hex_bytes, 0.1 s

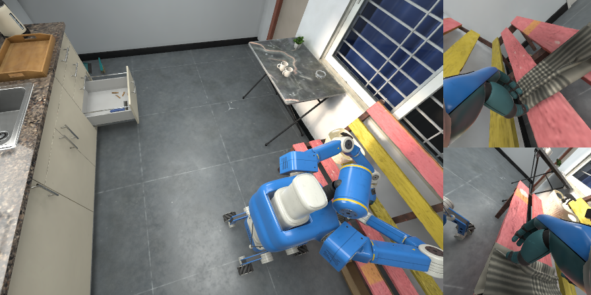R 878 1313 373, 0 100 0, -2 0 100, 26, tips 15 26 125, 21 67 126, 4 67 125. L 1080 1315 442, 0 100 0, -38 0 93, 27, tips 15 -26 125, 21 -67 126, 4 -67 125. Base. Camera 1683, 5 84 54, 100 -6 0

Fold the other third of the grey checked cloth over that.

7F27D984E80380B7B2BA780080080080080080080080080080A7A483F80280A82BB95800800800800800800800800800800800800
